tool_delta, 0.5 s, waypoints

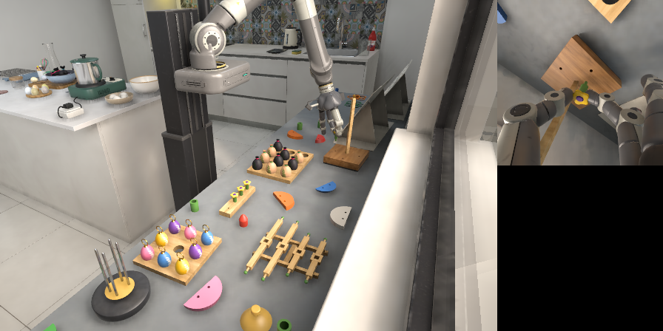R 358 524 1244, 26 94 -23, -6 26 96, 15, tips 0 -22 175, 30 98 175, 0 16 177, -30 94 176. Base. Camera 1451, -2 48 88, 100 3 0

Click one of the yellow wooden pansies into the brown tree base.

R501502506500500500485t500513495i500497501m500481493r500500500 B500500500
